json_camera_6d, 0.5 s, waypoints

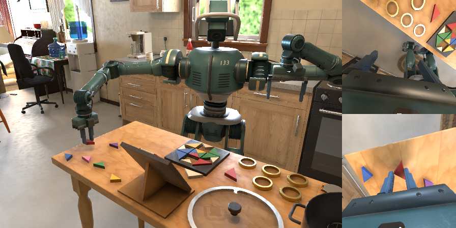R -389 120 1202, 1 93 36, 61 -29 74, 28. L 450 -67 1017, 1 93 36, -95 -11 29, 110. Base. Camera 590, -1 -93 -36
{"right": {"position": [-0.389, 0.120, 1.202], "rotation": [-0.795, -0.212, 0.568, 0.607, -0.286, 0.742], "gripper": 0.028}, "left": {"position": [0.450, -0.067, 1.017], "rotation": [-0.309, 0.345, -0.887, -0.951, -0.105, 0.290], "gripper": 0.110}, "base": [0.000, 0.000, 0.000]}

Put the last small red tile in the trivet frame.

{"right": {"position": [-0.342, 0.111, 1.185], "rotation": [-0.929, -0.125, 0.347, 0.369, -0.338, 0.866], "gripper": 0.026}, "left": {"position": [0.450, -0.067, 1.017], "rotation": [-0.309, 0.345, -0.886, -0.951, -0.105, 0.290], "gripper": 0.110}, "base": [0.000, 0.000, 0.000]}
